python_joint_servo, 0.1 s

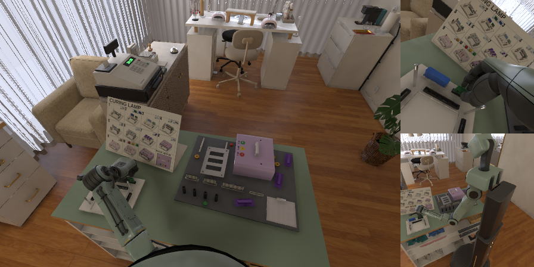R joints -32 19 89 -31 -81 52, 643 244 60, 7 1 -100, 93 -37 6, 13, tips 20 40 149, 31 72 150, 9 72 149, -14 49 79. Torso joints 699. Base. Camera 110 -13 851, 69 -11 -72, -16 -99 0
arm.servo_j([-0.564, 0.327, 1.558, -0.541, -1.415, 0.907])
arm.gripper.move(0.013)
arm.move_thumb(0.020, 0.040, 0.149)
arm.move_index(0.031, 0.072, 0.150)
arm.move_middle(0.009, 0.072, 0.149)
arm.move_ring(-0.014, 0.049, 0.079)
torso.move(0.699)
base.move(0.000, 0.000, 0.000)

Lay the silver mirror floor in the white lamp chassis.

arm.servo_j([-0.564, 0.330, 1.569, -0.540, -1.427, 0.900])
arm.move_ring(-0.014, 0.048, 0.080)
